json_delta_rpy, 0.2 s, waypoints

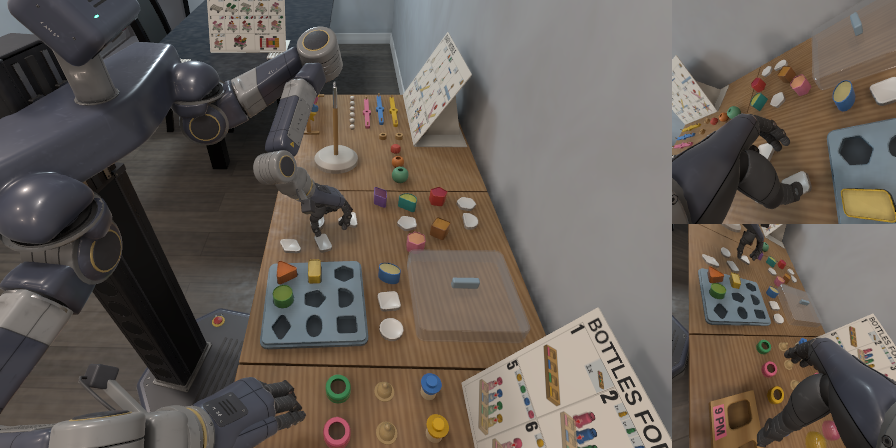R 400 -361 212, 0 0 -100, 50 86 0, 96, tips 15 -12 123, 21 106 124, 4 106 125, -13 107 122, -28 104 102. L 385 158 97, -1 1 -100, -78 -63 0, 52, tips 15 -13 124, 24 -80 125, 7 -81 125, -10 -41 66, -21 -39 60. Camera 564 -514 759, -17 71 -68, 97 22 -2

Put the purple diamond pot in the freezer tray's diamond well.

{"right": {"position": {"x": 0.3, "y": 0.5, "z": 0.3}, "rotation": {"roll": -0.8, "pitch": -0.2, "yaw": 0.5}}, "left": {"position": {"x": 27.5, "y": 68.6, "z": 0.4}, "rotation": {"roll": 0.7, "pitch": -0.3, "yaw": -0.8}, "thumb": {"thumb_x": 0.1, "thumb_y": 0.8, "thumb_z": 0.0}, "index": {"index_x": -0.2, "index_y": 0.3, "index_z": 0.0}, "middle": {"middle_x": 0.0, "middle_y": 0.1, "middle_z": 0.0}, "ring": {"ring_x": 0.0, "ring_y": -0.1, "ring_z": -0.7}, "little": {"little_x": 0.2, "little_y": 0.1, "little_z": 0.0}}}
